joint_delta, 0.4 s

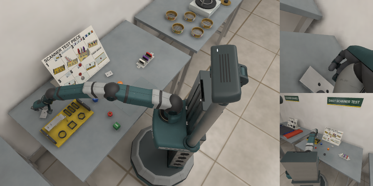R joints 0 72 40 32 0, 852 9 24, 0 0 -100, 100 -1 0, 31, tips 16 15 107, 16 79 107, 6 43 74. Torso joints 572. Base. Camera 242 607 1301, 0 -53 -85, -100 -8 5

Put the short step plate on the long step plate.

R500504507489500499t500500500i500500500m500500499 B500500500
